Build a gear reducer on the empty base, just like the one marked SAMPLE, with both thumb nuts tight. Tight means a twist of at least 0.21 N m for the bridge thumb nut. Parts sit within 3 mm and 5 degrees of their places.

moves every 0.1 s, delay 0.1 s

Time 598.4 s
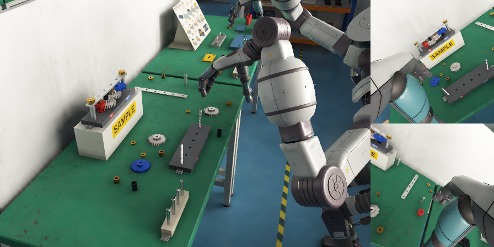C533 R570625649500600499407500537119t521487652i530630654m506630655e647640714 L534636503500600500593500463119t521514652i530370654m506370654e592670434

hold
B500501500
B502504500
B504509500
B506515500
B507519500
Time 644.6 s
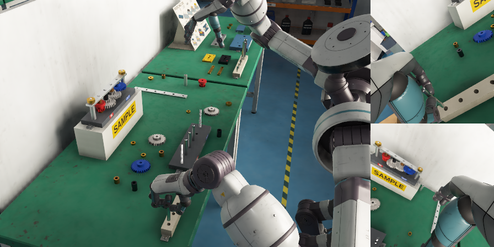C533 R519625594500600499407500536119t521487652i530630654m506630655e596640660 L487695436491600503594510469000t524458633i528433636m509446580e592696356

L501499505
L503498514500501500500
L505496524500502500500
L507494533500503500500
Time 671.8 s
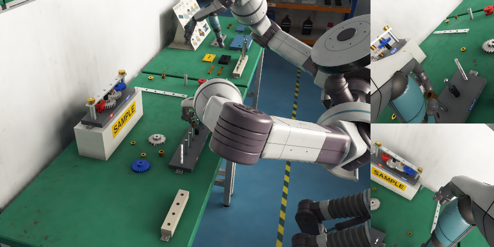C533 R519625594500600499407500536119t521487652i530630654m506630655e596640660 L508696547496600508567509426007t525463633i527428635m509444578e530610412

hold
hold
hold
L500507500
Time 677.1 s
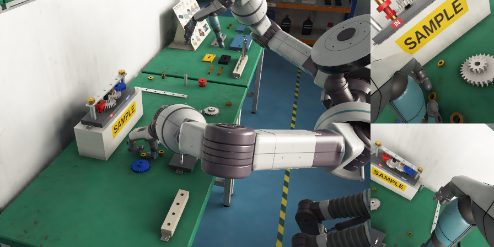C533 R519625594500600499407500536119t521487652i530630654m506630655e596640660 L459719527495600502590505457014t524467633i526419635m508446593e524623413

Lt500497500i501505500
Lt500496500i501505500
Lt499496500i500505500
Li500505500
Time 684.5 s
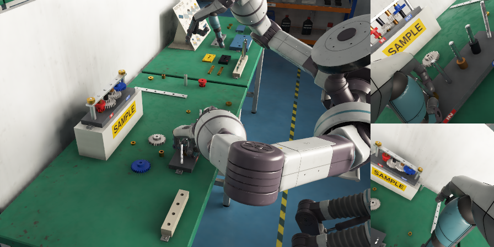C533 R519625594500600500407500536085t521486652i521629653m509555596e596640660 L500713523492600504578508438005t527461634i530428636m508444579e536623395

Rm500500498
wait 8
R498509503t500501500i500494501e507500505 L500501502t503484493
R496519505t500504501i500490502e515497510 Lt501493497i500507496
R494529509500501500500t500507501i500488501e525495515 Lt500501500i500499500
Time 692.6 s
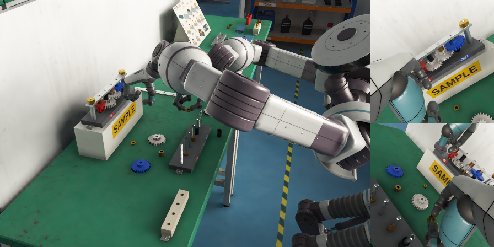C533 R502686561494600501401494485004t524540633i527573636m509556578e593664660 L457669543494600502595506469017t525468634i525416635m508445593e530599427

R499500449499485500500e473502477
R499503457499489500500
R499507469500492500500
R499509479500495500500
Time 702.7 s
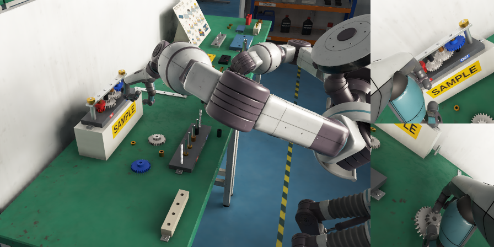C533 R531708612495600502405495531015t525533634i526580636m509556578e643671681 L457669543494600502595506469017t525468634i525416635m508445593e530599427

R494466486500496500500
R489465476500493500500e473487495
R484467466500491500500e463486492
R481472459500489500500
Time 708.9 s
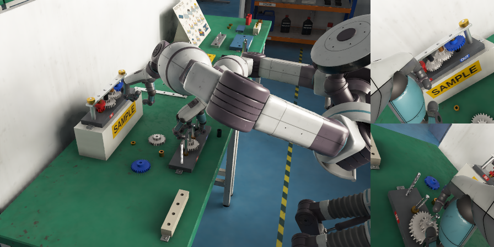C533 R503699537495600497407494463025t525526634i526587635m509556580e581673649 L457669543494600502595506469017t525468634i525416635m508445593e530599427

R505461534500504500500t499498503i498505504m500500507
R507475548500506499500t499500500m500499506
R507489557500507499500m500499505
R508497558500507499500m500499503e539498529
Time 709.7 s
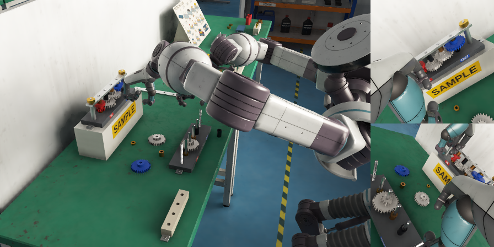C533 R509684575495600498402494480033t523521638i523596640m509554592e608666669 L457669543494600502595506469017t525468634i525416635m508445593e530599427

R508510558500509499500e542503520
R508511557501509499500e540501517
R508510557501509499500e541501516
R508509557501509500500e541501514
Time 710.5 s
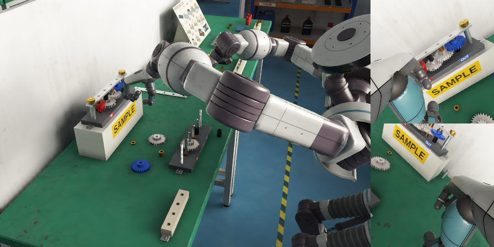C533 R515692618495600499400495503033t523521638i523596640m509554593e637667680 L457669543494600502595506469017t525468634i525416635m508445593e530599427

R508510557501509500500e531500505
R508510557501508500500e530499504
R508510558500508500500e528499503
R508511557500508500500e527499503
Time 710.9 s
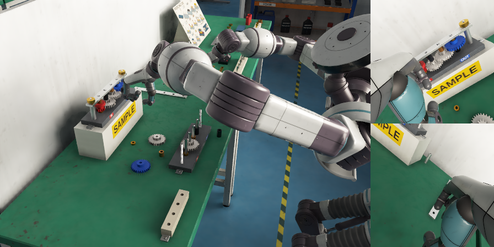C533 R518695641496600500401496515033t523521638i523596640m509554593e650667682 L457668543494600502595506469017t525468634i525416635m508445593e530599427

R508511557500508500500
R507511556501507500500
R507511550501506500500
R506511542501505500500
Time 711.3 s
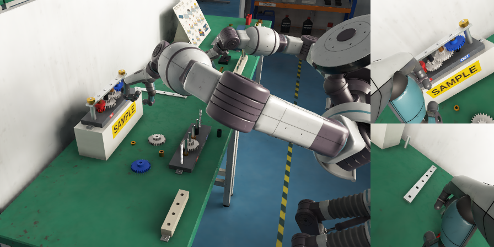C533 R521700665496600500403496525033t523521638i523596640m509554593e660667683 L457669543494600502595506469017t525468634i525416635m508445593e530599427

R504510532
R502510522501502500500
R501509512
R501507506500501500500
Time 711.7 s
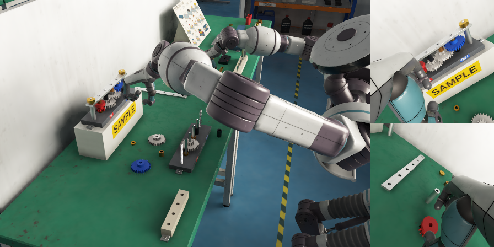C533 R523704679496600501405496530033t523521638i523596640m509554593e664668683 L457669543494600502595506469017t525468634i525416635m508445593e530599427

R501504503500501500500
hold
hold
hold
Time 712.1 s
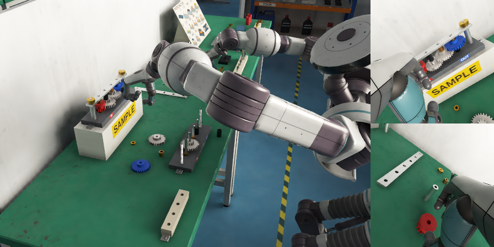C533 R524706680496600501405496531033t523521638i523596640m509554593e664669683 L457669543494600502595506469017t525468634i525416635m508445593e530599427

R500505500
R499510500
R499513500e501499500
R499511500
R500508500
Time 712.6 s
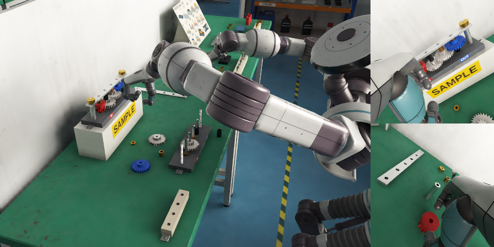C533 R523709680496600501405496531033t523521638i523596640m509554593e664669683 L457669543494600502595506469017t525468634i525416635m508445593e530599427

R501506500
R500503500
R500501500
hold
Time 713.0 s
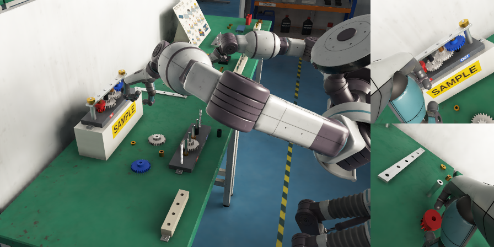C533 R523712680496600501405496531033t523521638i523596640m509554593e665669683 L457669543494600502595506469017t525468634i525416635m508445593e530599427

hold
Rt501503495i501496495
R500501500t501505495i501495495
Ri501495497
Rt500503499i501496500
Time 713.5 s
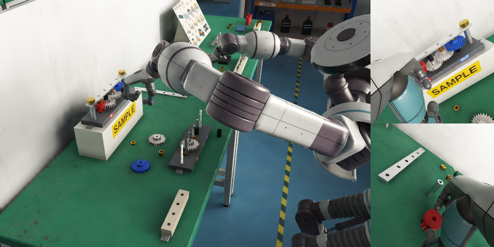C533 R523712680496600501405496531027t524525634i525591635m509554593e665669683 L457669543494600502595506469017t525468634i525416635m508445593e530599427

Ri501495500
Ri501495500
Rt500498501i500498499
Rt500503500i500496498m500500498
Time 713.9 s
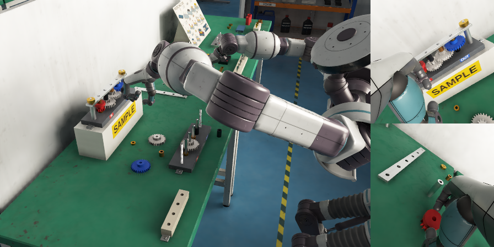C533 R523712680496600501405496531024t524526634i525587636m509554593e665669683 L457669543494600502595506469017t525468634i525416635m508445593e530599427

Rt501507499i501493497m500499496
Rt500509498i501492497
R500497500t501511496i502490497m500500496
R500493500m500500496
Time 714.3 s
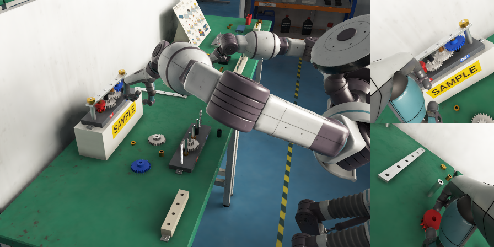C533 R523712680496600501405496531022t524527634i525586634m509553589e665669683 L457669543494600502595506469017t525468634i525416635m508445593e530599427

R500488500i501490498m500500496
R500485500m500500496
R500486500m500500496
R500489500
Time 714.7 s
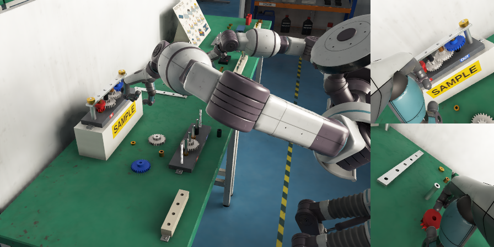C533 R523707680496600502405496531021t524529633i525587636m509554584e664668683 L457669543494600502595506469017t525468634i525416635m508445593e530599427

R500494500i502489496m500501497
hold
hold
Rm500501498
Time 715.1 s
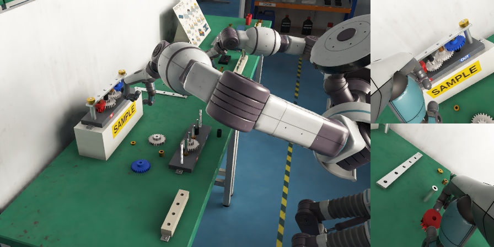C533 R523705680496600501405496531022t524529633i525587636m509555580e664668683 L457669543494600502595506469017t525468634i525416635m508445593e530599427

hold
R499497495
R498490487500499500500
R496486474500498500500
R493486462500498500500
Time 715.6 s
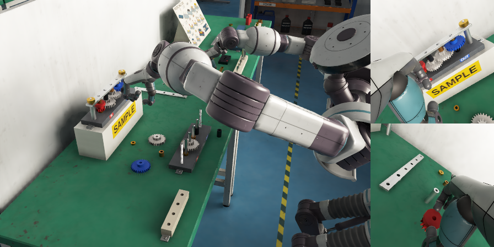C533 R523702676496600501405496530022t524529633i525587636m509555579e663667683 L457669543494600502595506469017t525468634i525416635m508445593e530599427

R492488452500497500500e482499499
R491489446500497500500e479497499
R491491443500496500500
R491493442500496500500
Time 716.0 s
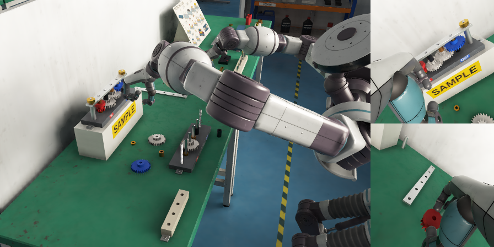C533 R519698655496600501404496526022t524529633i525587636m509555579e655667683 L457669543494600502595506469017t525468634i525416635m508445593e530599427

R490492443500496500500
R490492443500496500500e469500496
R490492443499495500500e468499495
R491491443499495500500e465499493
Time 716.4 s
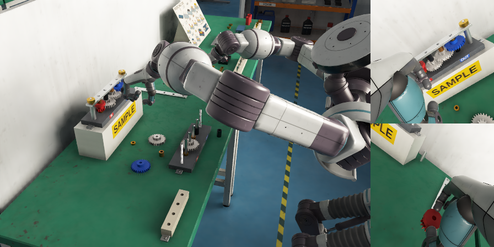C533 R516695634495600501402495521022t524529633i525587636m509555579e645668682 L457669543494600502595506469017t525468634i525416635m508445593e530599427

R491492443499495500500e462501491
R490492443500495500500e459500489
R490492443500495500500e459499488
R491491443500495500500e458498486
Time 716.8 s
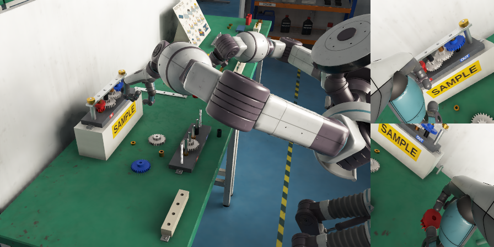C533 R511691608495600501401495514022t524529633i525587636m509555579e626668677 L457669543494600502595506469017t525468634i525416635m508445593e530599427

R491491443499495500500e457497483
R491492442499495501500e457497481
R490491442500496501500e455496478
R491493443500496500500e455496476
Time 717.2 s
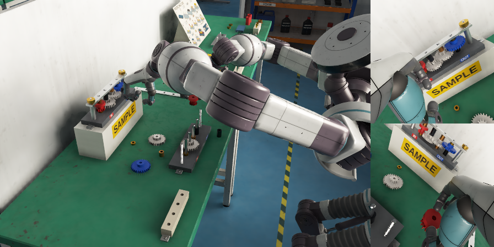C533 R508688588494600500400494508022t524529633i525587636m509555579e613667672 L457668543494600502595506469017t525468634i525416635m508446593e530599427

R490492443500495500500e456495475
R490492443500495501500e456494471
R490491443500496501500e456493468
R491491443499496501500e458494466
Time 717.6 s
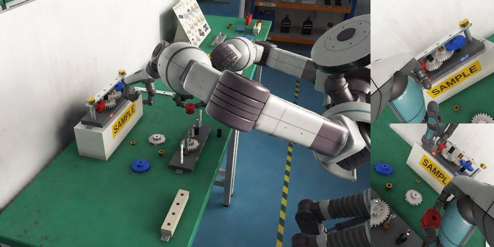C533 R503685562494600500400494501022t524529633i525587636m509555579e590664658 L457668543494600502595506469017t525468634i525416635m508445593e530599427

R491492443499496500500e459493464
R491493443500496500500e461492463
R491494446500496501500e465491463
R492496452
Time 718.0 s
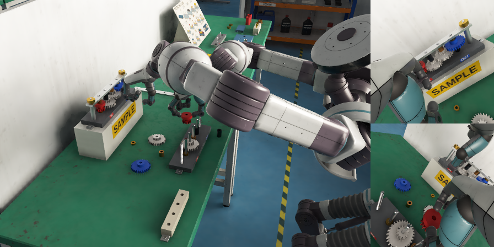C533 R500682542494600499400494496022t524529633i525587636m509555579e578662647 L457669543494600502595506469017t525468634i525416635m508445593e530599427

R494498462499498501500
R496502472
R497504482
R498505490500499500500
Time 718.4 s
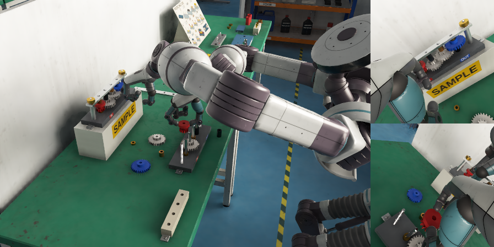C533 R498682527493600499400493494022t524529633i525587636m509555579e567660634 L457669543494600502595506469017t525468634i525416635m508445593e530599427

R499504495
hold
hold
hold
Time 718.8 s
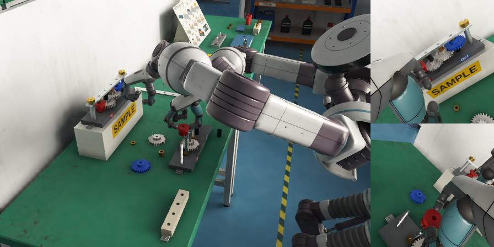C533 R497683525494600499400493493022t524529633i525587636m509555579e567661633 L457669543494600502595506469017t525468634i525416635m508445593e530599427

R500500500
R500501500
R504505499
R507510499500499500500
R507512499e503504505
R503510500500499500500
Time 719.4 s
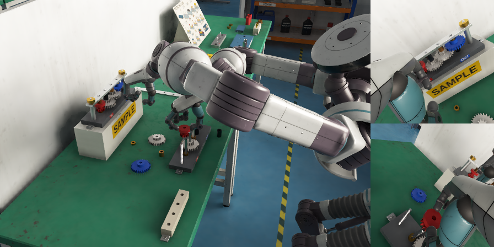C533 R499685525493600499400493493022t524529633i525587636m509555579e567662633 L457669543494600502595506469017t525468634i525416635m508445593e530599427

R501507500
R500506500
R500505500
R500505500
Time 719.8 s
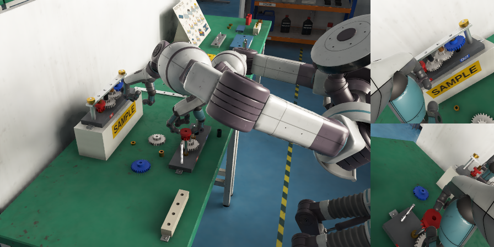C533 R500689525493600499401493492022t524529633i525587636m509555579e568664634 L457669543494600502595506469017t525468634i525416635m508445593e530599427

R500504500
R500505500
R500505500t501507499i502488496
hold
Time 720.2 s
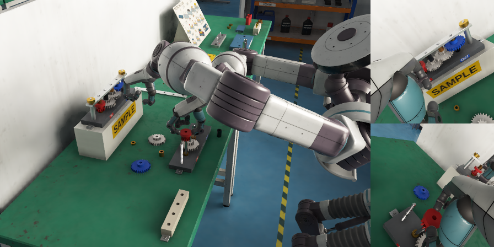C533 R500689525493600499401493492022t525529632i525587635m509555579e568664635 L457668543494600502595506469017t525468634i525416635m508445593e530599427

hold
R499501500
R499497500
R500492500
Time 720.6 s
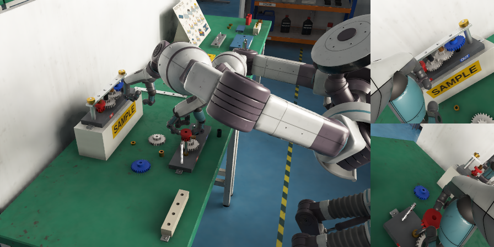C533 R500689525493600499401493492022t525529633i525586635m509555579e568664634 L457669543494600502595506469017t525468634i525416635m508445593e530599427

R499488500
R496487501499500500500
R493489502498500500500
R494493502498500500500
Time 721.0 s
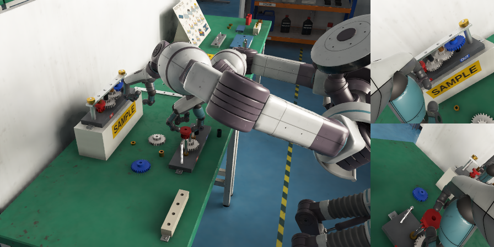C533 R499685525494600498401493492022t525528634i526586635m509555579e567662634 L457669543494600502595506469017t525468634i525416635m508445593e530599427

hold
hold
hold
R503505499501500500500
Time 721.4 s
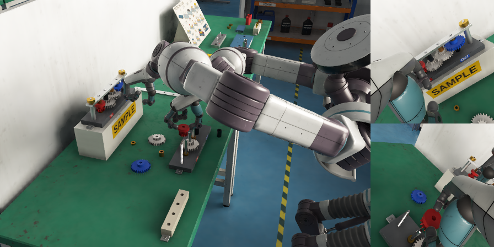C533 R498684525494600496401493492022t525528634i526586635m509555579e567662634 L457669543494600502595506469017t525468634i525416635m508445593e530599427

R506510499502501499500
R506512499
R503510499501500499500
R501507500e500500499
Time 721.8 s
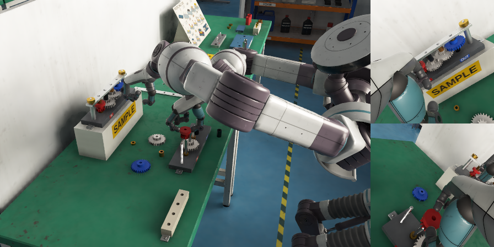C533 R499687525494600498400494493022t525528634i526586635m509555579e567663634 L457669543494600502595506469017t525468634i525416635m508445593e530599427

R500506500e500499499
R500504500
R500505500
R500505500
